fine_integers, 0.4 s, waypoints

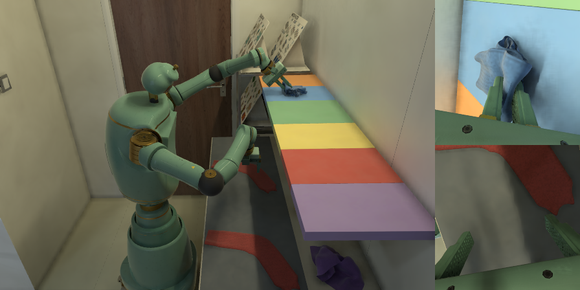R 478 -103 974, 2 25 -97, 100 -4 1, 100. L 692 163 1257, 71 -1 -70, -70 0 -71, 13. Base. Camera 401 -1295 1767, -3 87 -49, 100 2 -3
47828,-10348,97373,-21347,-20460,-2818,9993,69159,16314,125745,-17541,17625,-7387,1324,0,0,0

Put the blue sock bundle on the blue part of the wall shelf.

47870,-10361,97368,-21345,-20458,-2816,9993,68054,16358,127078,-17558,17667,-7306,6505,0,-3,0
